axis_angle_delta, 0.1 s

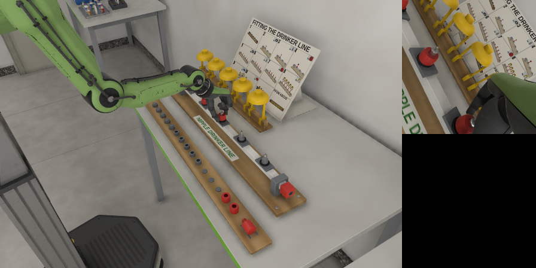R 563 -219 100, 5 -25 -97, 98 21 0, 19, tips 15 23 124, 15 71 126, 6 43 74, -10 40 66. Base. Camera -48 -939 786, 45 63 -63, 78 -62 -7

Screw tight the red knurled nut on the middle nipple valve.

position: -0.1 0.0 -0.1; rotation: -0.59 -0.19 0.79 8.9; gripper: 1.9; thumb: 0.1 0.0 0.0; index: 0.0 -0.1 0.0; middle: 0.0 0.0 0.0; ring: 0.0 0.0 0.0
base: 0.0 0.0 0.0
